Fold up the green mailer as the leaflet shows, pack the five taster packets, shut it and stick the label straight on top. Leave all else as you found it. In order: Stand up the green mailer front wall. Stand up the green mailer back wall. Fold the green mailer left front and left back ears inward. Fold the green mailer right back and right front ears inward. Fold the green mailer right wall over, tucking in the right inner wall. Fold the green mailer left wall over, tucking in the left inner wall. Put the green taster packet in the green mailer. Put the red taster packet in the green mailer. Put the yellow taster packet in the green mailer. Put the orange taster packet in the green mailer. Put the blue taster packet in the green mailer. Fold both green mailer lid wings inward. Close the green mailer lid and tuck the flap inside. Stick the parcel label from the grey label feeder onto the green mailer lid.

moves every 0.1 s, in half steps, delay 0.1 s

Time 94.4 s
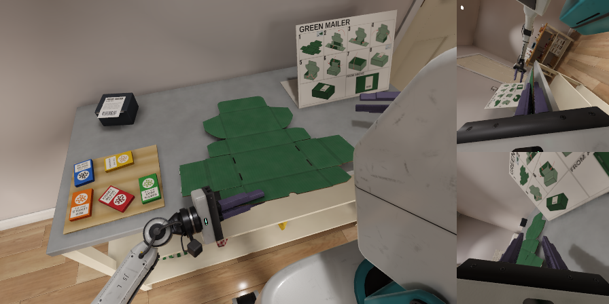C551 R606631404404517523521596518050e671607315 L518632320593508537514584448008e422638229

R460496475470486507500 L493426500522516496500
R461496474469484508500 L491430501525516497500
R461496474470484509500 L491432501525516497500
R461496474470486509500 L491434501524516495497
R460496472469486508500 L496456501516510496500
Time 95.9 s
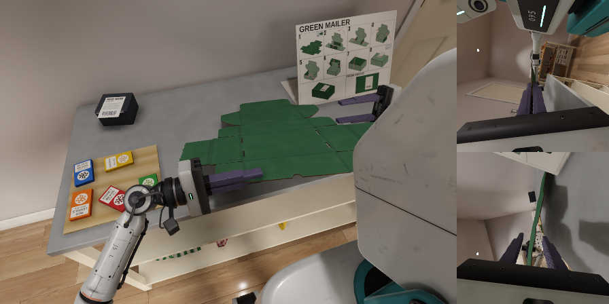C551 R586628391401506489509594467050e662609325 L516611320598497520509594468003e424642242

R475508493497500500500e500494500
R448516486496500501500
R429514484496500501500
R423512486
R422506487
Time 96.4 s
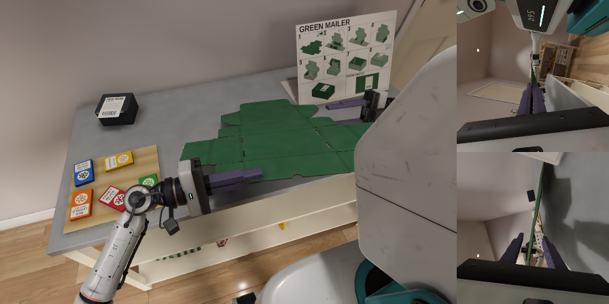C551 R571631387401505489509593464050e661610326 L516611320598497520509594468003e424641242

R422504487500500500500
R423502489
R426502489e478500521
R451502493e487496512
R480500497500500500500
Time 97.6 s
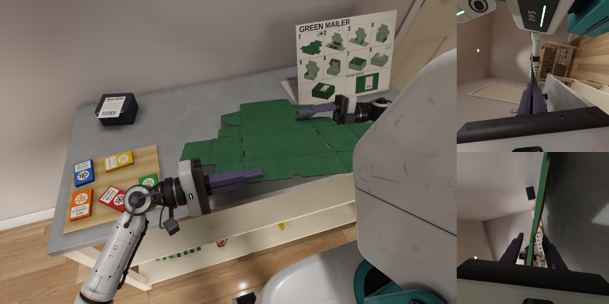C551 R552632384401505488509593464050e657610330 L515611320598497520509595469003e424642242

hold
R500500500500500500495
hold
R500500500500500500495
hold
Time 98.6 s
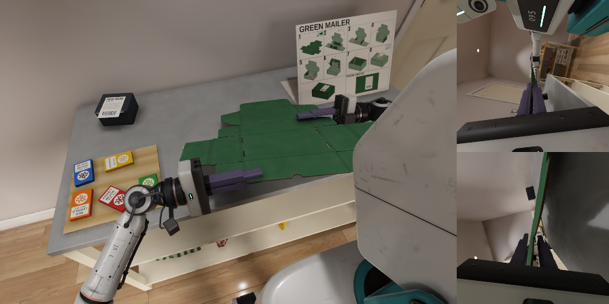C551 R552632385401505488509593464025e657610330 L515611320598497520509595469003e424642242

hold
R500500500500500500495
hold
R500500500500500500495
hold
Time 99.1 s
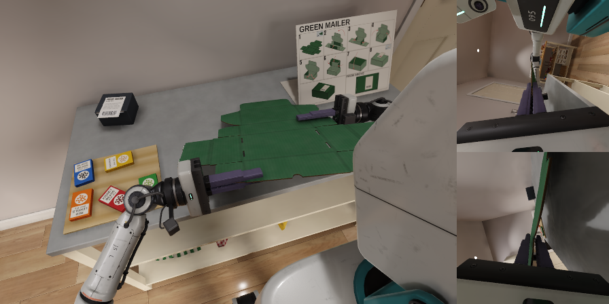C551 R552632385401505488509593464010e657610330 L515611320598497520509595469003e424642242

R500500500500500500497
hold
R500500500500500500497
hold
L500498500499500498500
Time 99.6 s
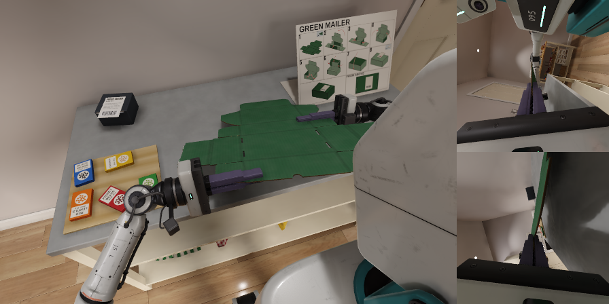C551 R552632385401505488509593464002e657610330 L515611320598497520509595469003e424642242

R495490506514498502500 L496492505482500498500
R488478514531496502500 L494484512459502498500
R483474517540494504505 L490482517449502497500
R483474514542494504500 L493486517446500497500
R484476512541494505500 L493492517446500497500
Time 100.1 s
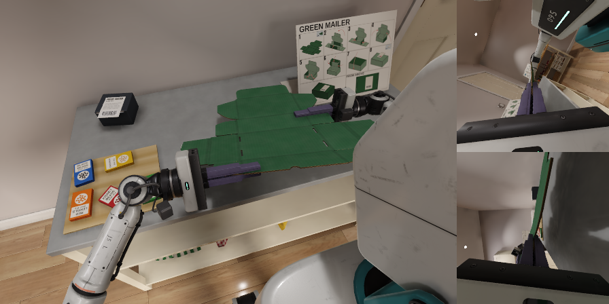C551 R549628388401507486508599490002e653610333 L514607324598503520510578438003e421635246

R483476510541494505500 L491494521448500496500
R483480507541494505500 L490496524448500496500
R485480506544494506500 L492500526448500496500e497472527
R484482504544494506500 L492504526448500496500e499476526
R482484503542494507500 L493508527448500496500
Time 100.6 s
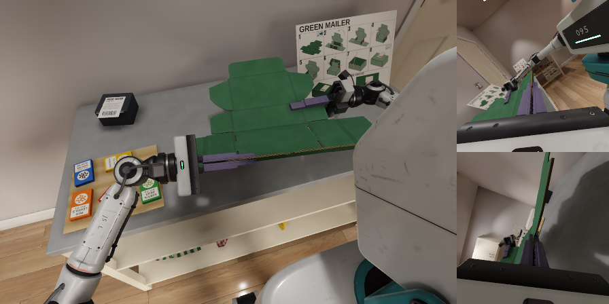C551 R544622390402508484503596528003e648609337 L511607330598508516511539409003e421628254

R484488502542494507500 L493510527448498496500
R486488501542494507500 L493512527449498495500
R486490498541494505500 L491516529449500495500
R488494497540494508500 L491522529449500495500
R488496494540494508500e494498505 L493526527449498495500
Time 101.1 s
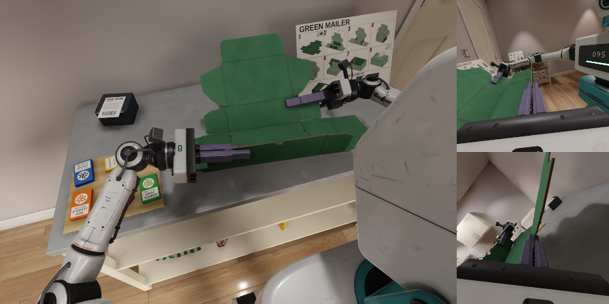C551 R540619390402509481495578562003e645610338 L509611338599511511512491401003e422626261

R488498494542494507500e494496505 L491528529448498493500
R487500492542494507500e496508501 L488530528448498493500
R487504492543494508500e496512501 L490534527448498493500
R490506493541494510500 L492540526448498493500
R490506493541494510500 L490542524450498492500
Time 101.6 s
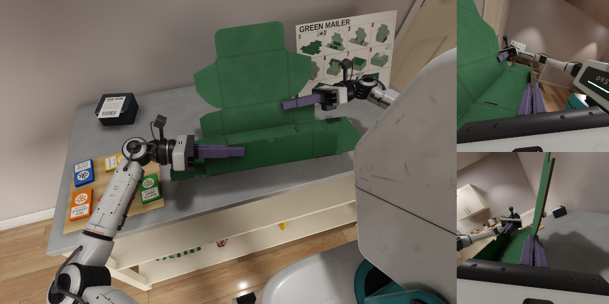C551 R537619388403510480487548586003e644612339 L506621346599510508512445418003e425627268

R490510490541496510500 L492538516466498495500
R492514489541496510500 L493534507489496498500
R493518490539496509500 L495526496518496504500
R491524491534496510500 L495518486541496510500
R490528493531496509500 L496514481554494513500
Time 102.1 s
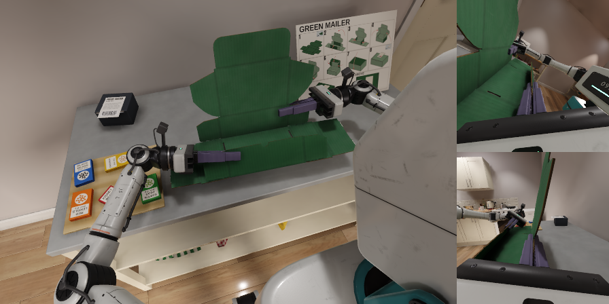C551 R534624385403509478480514597003e643616338 L504629347599511512516446417003e425630265

R489530495527496507500 L498518480557496513500e486504456
R488534501518496504500 L499522481555496512500
R489536505507496503500 L500526480555496512500
R487536509 L499530478555496515500
R487536509501496502500 L499534478555496515500
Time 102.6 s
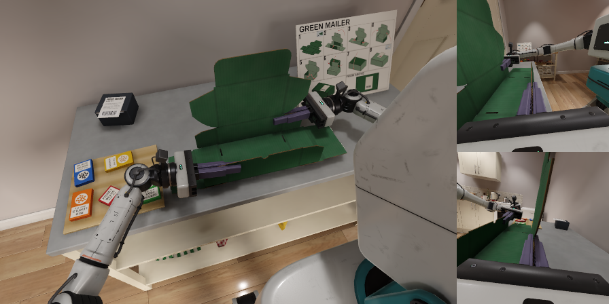C551 R531633386403508475475500597003e638622340 L504636341596515524525500403003e422632252

R487540509501496502500 L500540480555496515500
R489538508 L500540483552498514500
R492526506 L499526488536498509500
R497512502500500500500 L501510494515498504500
hold
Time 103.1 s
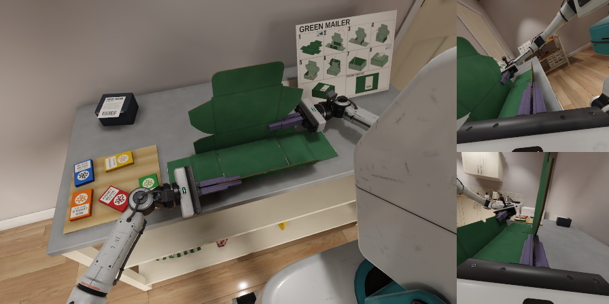C551 R529641388404507473473500596003e631625341 L504643337593515532525538411003e422636242

hold
L500504503499500498500
hold
hold
R497500500501498502490 L500504503498500501517
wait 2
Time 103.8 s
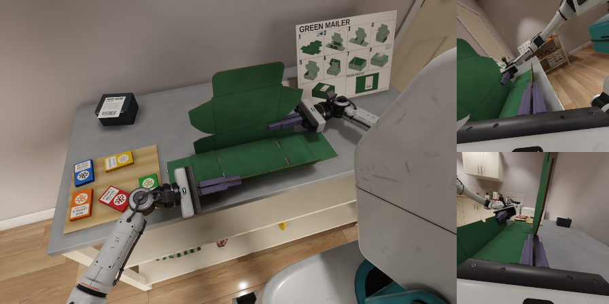C551 R529641388404507473473500596002e631626341 L504644337593515532525538411011e422636242

R500500500500500500500
L499500498
L465494486
R500504500 L420488471
R502504499503502500500 L398486465e480456452
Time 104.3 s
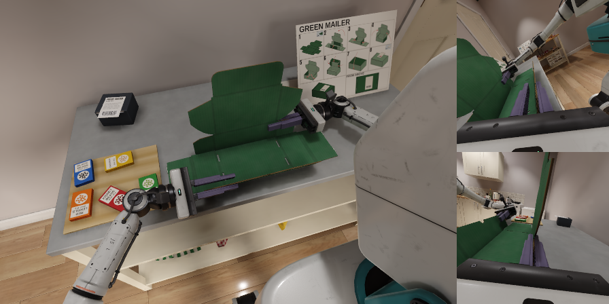C551 R529641388404507473473501596002e630626341 L495643334593516532525538411020e420633238

R502504499 L400484464e484454457
R500504500 L419490462489498508500
L446502463475498520500
L474510464467496529500
L494518467461496535500
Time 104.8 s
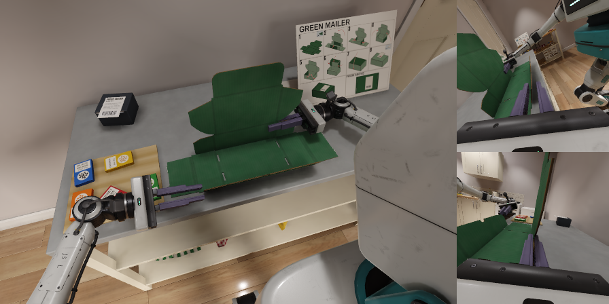C551 R529641387404507474474500596002e631626341 L477642324589533531523526406020e416618228

L502520469460496536500
L502518469460496536500
L501512477474496526500
L500504493488498511500
L499502498
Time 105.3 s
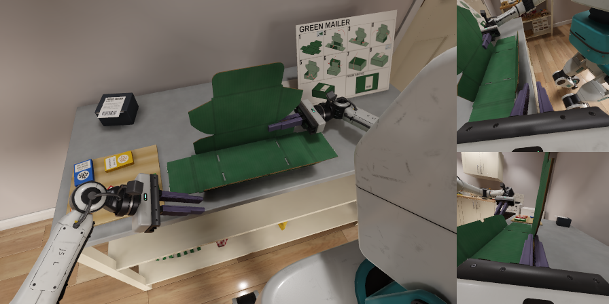C551 R529641387404507474474500596002e631626341 L477645317576562521522505403020e415615230

L500500500500500500500
hold
hold
L501500502500500500480
hold
hold
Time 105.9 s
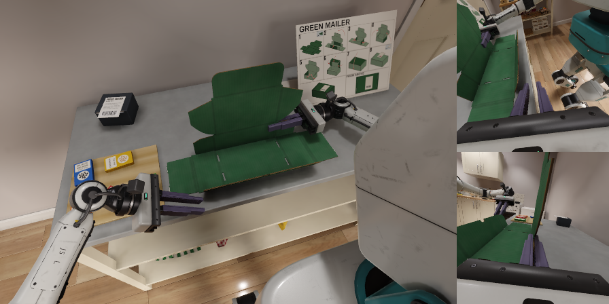C551 R529641387404507474474500596002e631626341 L477645317576562521522505403020e415615230

hold
hold
hold
L500502503
L513516518496498508500
L530532535488496518500
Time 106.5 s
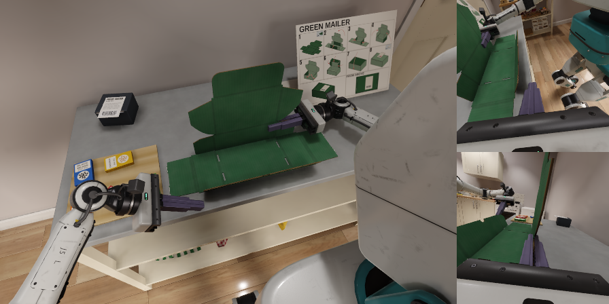C551 R529641387404507474474500596002e631626341 L477646318575563521522505403000e415616232

L541538547488494524500
L539536551488494524500
L513514552492496516500
L482490557497498507500
L486486562
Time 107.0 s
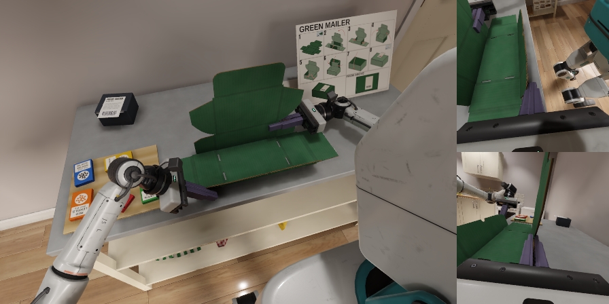C551 R529641388404507474474499597002e631626341 L484651331562576517526500403000e419623254

L505482568
L532480565
L553486553
L564496530
L570506509
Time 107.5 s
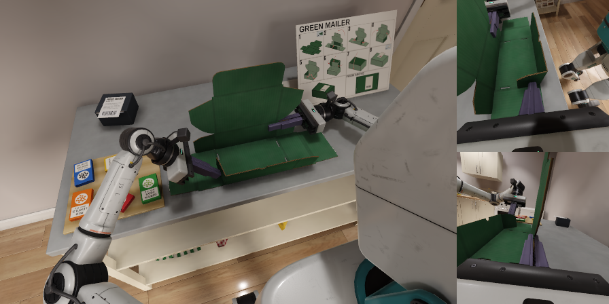C551 R529641388404507474474499597002e631626341 L491648347562577516525499403000e426624271

L565514490
L550520481
L528516485
L510508493
hold
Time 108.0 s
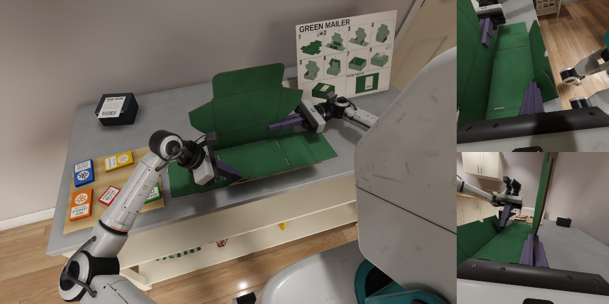C551 R529641388404507473473499596002e631626341 L504651344562577517526500403000e427626272

L497500500
L472490513
L441478528
L422478525500500497500
L415490512501500494500
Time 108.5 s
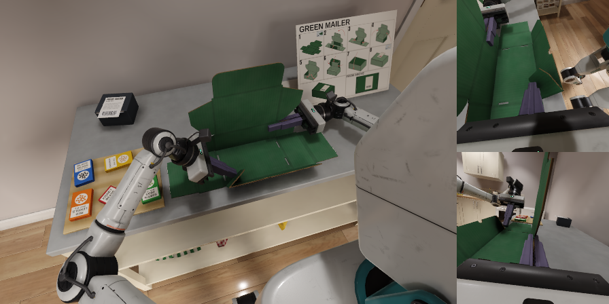C551 R529641387404507473473500596002e631626341 L495648348563576517526500403000e426624271

L410500518503500490500
L409504531504500485500
L412508546504496485500
L417506560505490486500
L429506573505486489500
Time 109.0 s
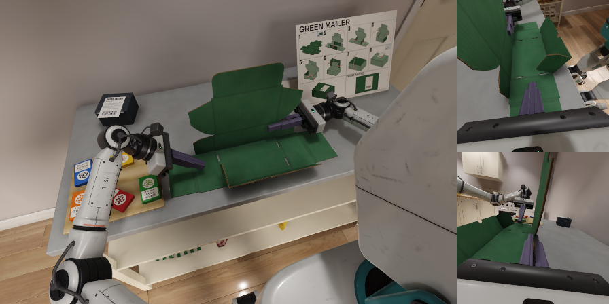C551 R529641387404507474474500596002e631626341 L471648356571568520527500404000e426624272

L442506584503480493500
L475508585503478493500
L511510581504480495500
L547514562504482495500
L570514536504484495500
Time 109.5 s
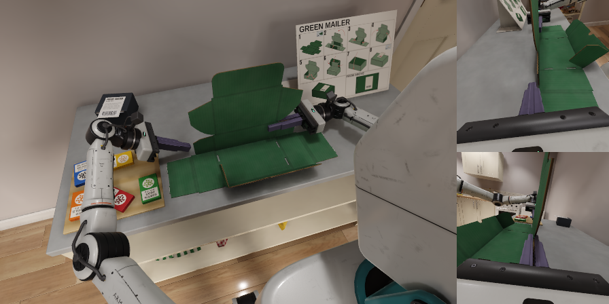C551 R529641387404507474474500596002e631626341 L464650377572561534543499410000e433624283

L553510489502488499500
L523504446
L520500432500488503500
L536500437496478505500
L557500456496472505500
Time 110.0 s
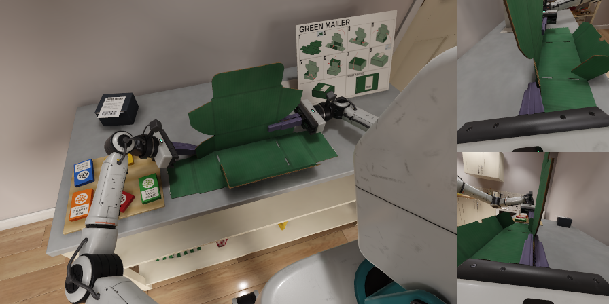C551 R529641387404507472472500596002e630626341 L474652369566561543554501416000e425630265

L574502476495468504500
L575502505495466504500
L570500529494466502500
L553500543494474502500
L536502546496488501500e524496554
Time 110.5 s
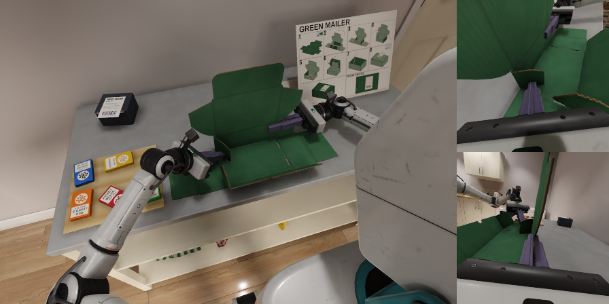C551 R529641387404507473473500596002e631626341 L493652368547566559578500437000e426629268

L516502533498496501500
hold
L500500503
L497500500
L482498476502508496500
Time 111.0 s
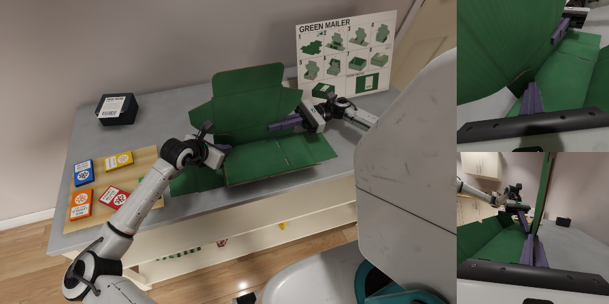C551 R529641388404507474474500597002e632626341 L496653374545567559580500440000e428628272

L463498445504520495500
L442492441505528496500
L428484455503530498500
L428464461502526499500
L438444461500520500500
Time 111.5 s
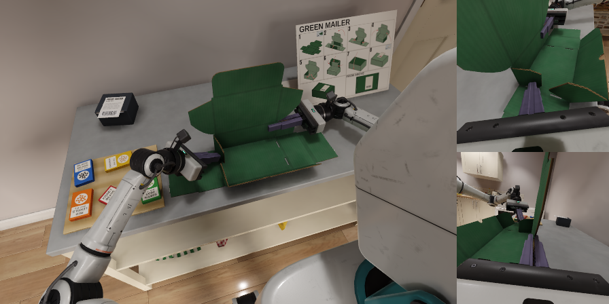C551 R529641388404507474474500597002e631626341 L482650362558564551566500425000e421626257

L460452472498512501500
L485480489
L496498498
L498500501
hold
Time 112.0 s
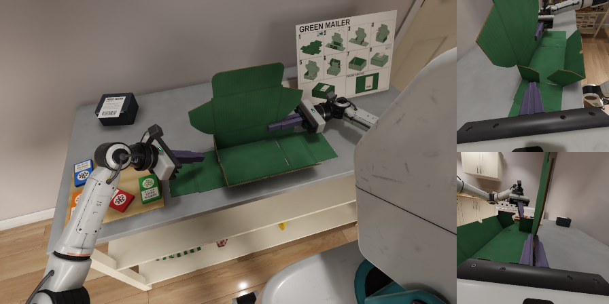C551 R529641388404507474474500597002e631626341 L475642357561564546560500420000e419623256

hold
L509476496500474500524
L519454492500448500500
L523450488500440500500
L523460491500440500500
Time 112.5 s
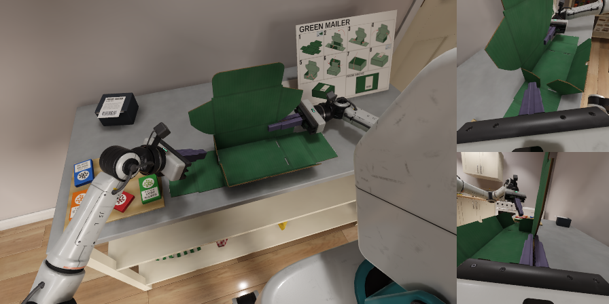C551 R529641387404507474474500596002e631626341 L478634355544565562582500442004e417618250

L524472495500440500500
L524484500502440499500
L525496504503438498500
L525504504503438498500
L526514506503438498500
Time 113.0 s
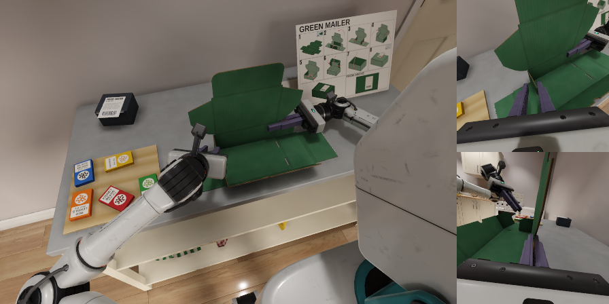C551 R529641387404507474474500597002e631626341 L485631355503563578600501496024e423617268

L525524504504442499500e570500615
L516546501507462500500e542500561
L506566501508482501500e509506513
L500576503508494501500e496514491
L499572506507500503500e493524483
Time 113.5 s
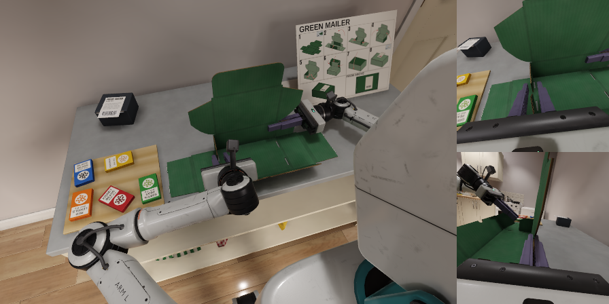C551 R529641387404507474474500597002e631626341 L489644355479557579597500526024e432619282

L494556519e495522486
L490536537496500498500
L488518545493500497500
L488506545492500499500
L487506544492500499500
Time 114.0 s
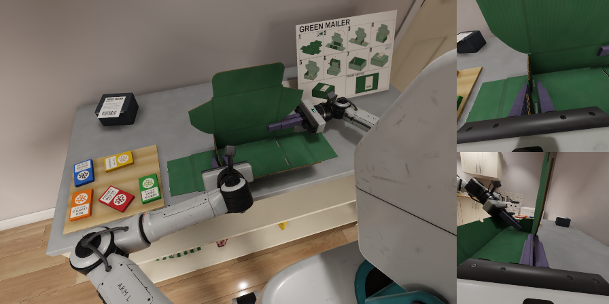C551 R529641388403507475475499597002e632626341 L487652364480560578597500525024e432621282

L488510538
L492510523500500500500
hold
hold
hold
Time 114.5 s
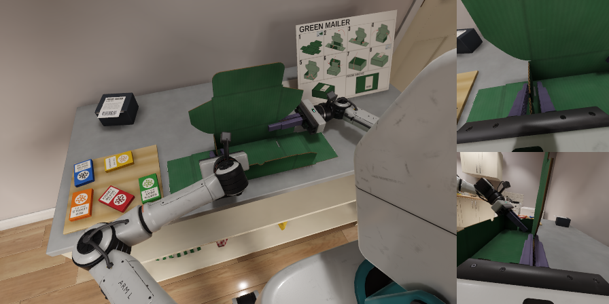C551 R529641388404507475474499597002e632626341 L485653369481562576597499525024e433620283

L498502501501500502476
hold
hold
hold
hold
hold
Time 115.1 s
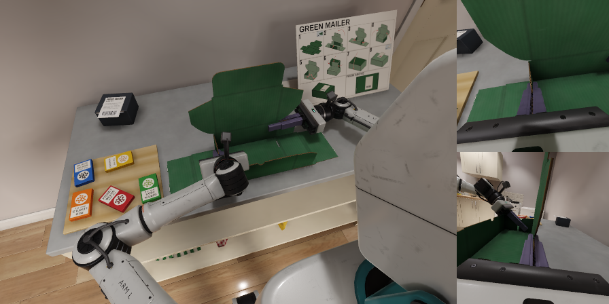C551 R529641388404507475474500597002e632626341 L485653369480562576597500525002e433620283

R498504497499498498518
hold
hold
hold
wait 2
R522498506503500493500
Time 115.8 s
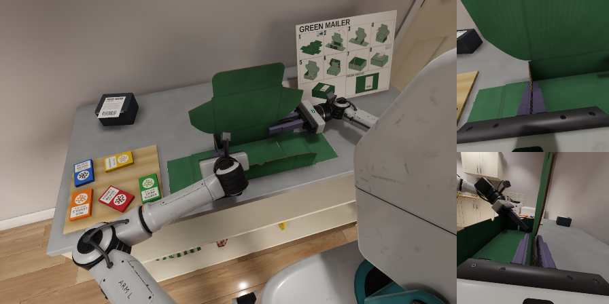C551 R529642387404507474474500596020e631626341 L485653369480562576597500525002e433620283

R561496516506502478500e537454500
R588496523510502466500 L500502500
R596500524509504461500
R596506527507508463500
R595512530507510463500
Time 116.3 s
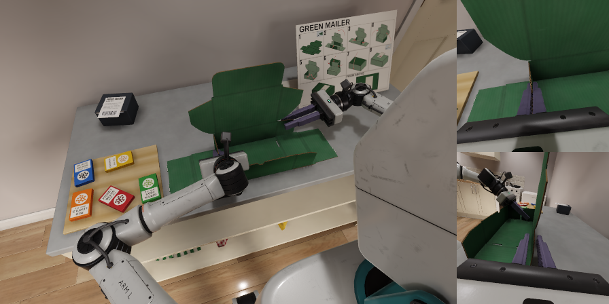C551 R548642392408533478477500597020e643613339 L485653369480562576597500525002e433620283

R568516540507514465500
R518520556505520472500
R490518554502518482500
R488508531501510492500
hold
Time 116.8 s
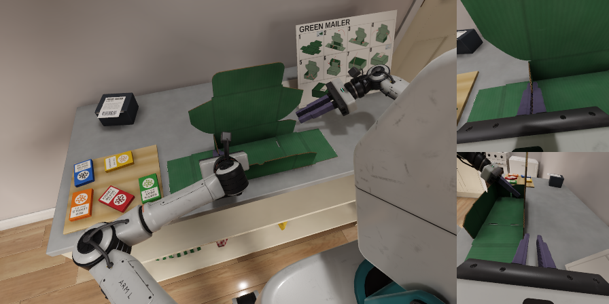C551 R558646404417555492491501600020e642607340 L485653369480562576597500525002e433620283

R498500501
hold
hold
hold
R474514492500504497480
R448526483499508496500
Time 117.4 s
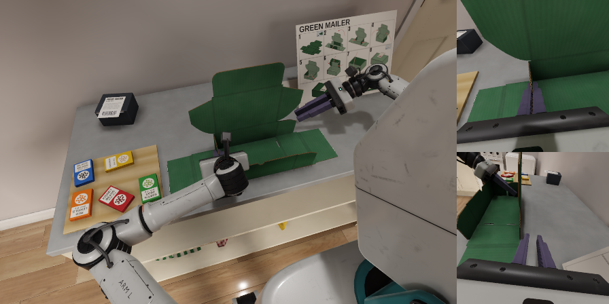C551 R556647404418556494493500600020e642607340 L485653369480562576597500525002e433620283

R440530479499510496500
R449528477500510497500e508492497
R485516459500506497500e535490480
R524504441500506497500e561490466
R524500431501514494500
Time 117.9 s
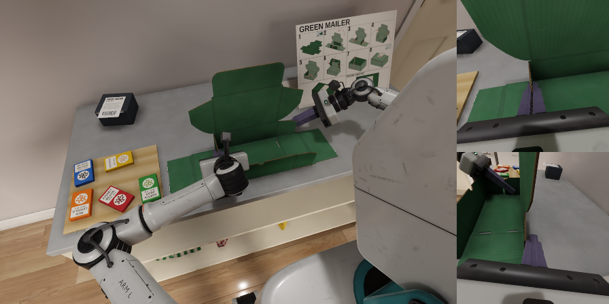C551 R548652394420559501501500600000e650606336 L485653369481562576597500525002e433620283

R497502428500522493500
R468500435498528494500
R451500446496530495500
R442500468496530495500e473442514
R440500489496528495500
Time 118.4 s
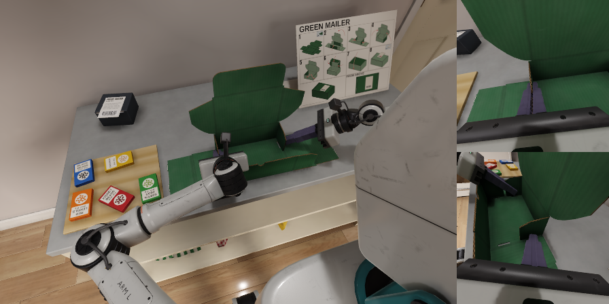C551 R540652379426564521527499596000e655595331 L485653369481562576597500524002e432620282

R442498502496524495500
R449500515498518497500
R459502525498510497500
R477504519
hold
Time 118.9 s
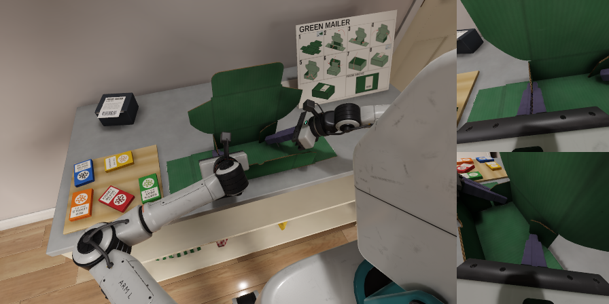C551 R528653383432567530540500592000e642587338 L485653369480562576597500526002e433620283

hold
R508498497501498502500
R535498480501490504500
R562498470502480506500
R570498481502474503500e575562461
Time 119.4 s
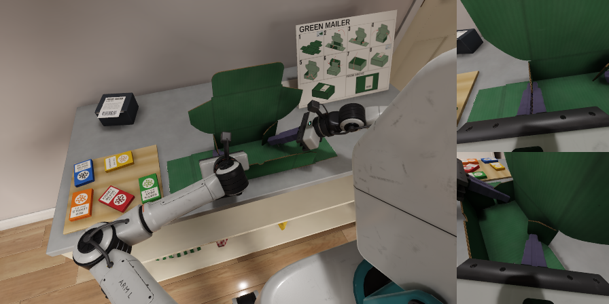C551 R536652379428565525533500594000e651590333 L485653369480562576597500525002e433620283

R568498495501470502500e557570466
R574496496499464498500e543556471
R580488484498458494500e526530478
R584488469500456490500e519506482
R584492452501458487500
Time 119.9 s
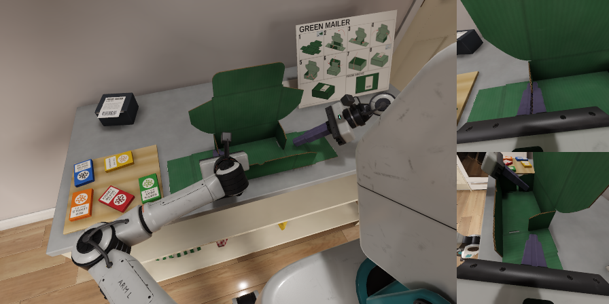C551 R557650375426568500499500600000e662602325 L485653369480562576597500525002e433620283

R578496437501464484500
R565502423501472484500
R536508417502482486500
R499510420502488489500
R463510435
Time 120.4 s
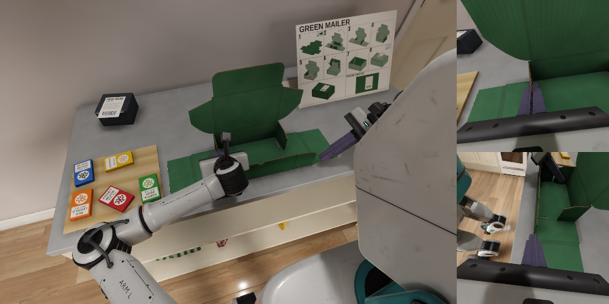C551 R569650355436576485477499597000e670602317 L485653369480562576597500525002e433620283

R435512458
R439510494499496498500e463492544
R470504541499494498500e458492545
R485502568500490500500e456496544
R472500567498486501500e441496552
